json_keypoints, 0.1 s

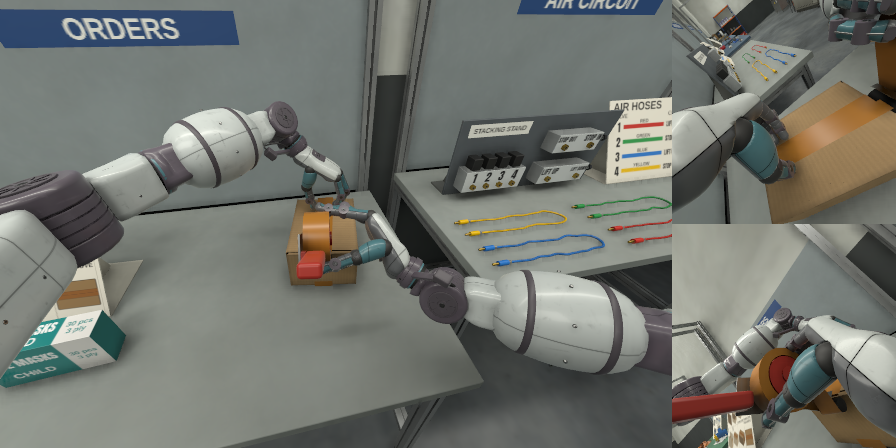R 635 21 228, -2 100 0, 92 2 40, 107, tips 23 -12 153, 29 120 156, 6 113 155. L 873 32 145, 0 0 -100, 2 100 0, 42, tips 21 -27 153, 30 -89 155, 6 -89 154. Base. Head 0 38. Camera 236 0 567, 79 0 -61, 0 -100 0
{"right": {"points": [637.9, -99.4, 227.8, 576.9, 19.3, 201.9, 693.5, 22.0, 253.2], "thumb": [23.0, -11.6, 152.6], "index": [28.7, 119.6, 156.4], "middle": [5.5, 112.8, 155.2]}, "left": {"points": [873.3, 31.1, 264.7, 873.7, 62.4, 144.8, 872.8, 0.9, 144.6], "thumb": [21.1, -27.0, 153.2], "index": [29.7, -88.5, 154.5], "middle": [5.7, -89.3, 154.3]}, "base": [0.0, 0.0, 0.000], "head": [-0.002, 0.663]}

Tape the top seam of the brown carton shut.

{"right": {"points": [640.6, -99.4, 225.5, 587.1, 19.6, 202.7, 689.4, 21.6, 248.5], "thumb": [22.0, 20.5, 157.6], "index": [28.3, 108.4, 157.5], "middle": [6.9, 104.4, 154.7]}, "left": {"points": [873.4, 29.8, 252.9, 874.1, 65.2, 133.7, 872.9, -0.4, 132.3], "thumb": [19.8, -25.7, 153.4], "index": [30.7, -94.5, 155.5], "middle": [5.7, -88.7, 154.4]}, "base": [0.1, 0.0, 0.000], "head": [0.000, 0.663]}
